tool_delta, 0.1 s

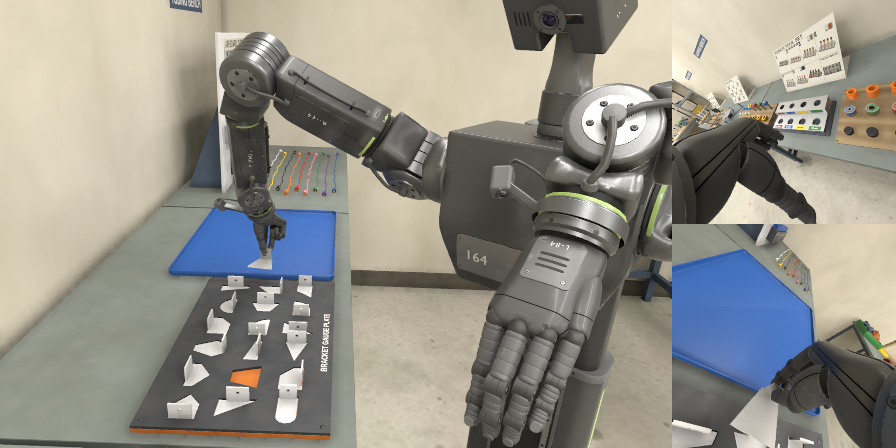R -149 485 1103, 2 100 -3, 27 3 96, 0, tips 13 32 104, 20 43 105, 6 44 105, -8 35 48, -18 35 44. L 142 247 323, 0 100 0, 65 0 76, 81, tips 13 10 103, 18 -89 104, 3 -90 105, -11 -90 102, -24 -88 86. Base. Camera 571, 1 35 94, 100 -4 0

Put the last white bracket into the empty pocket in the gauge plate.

R505453501502497474501t502513496i497493497m500494497r500500499l500499500 L500500500500500500500 B500500500
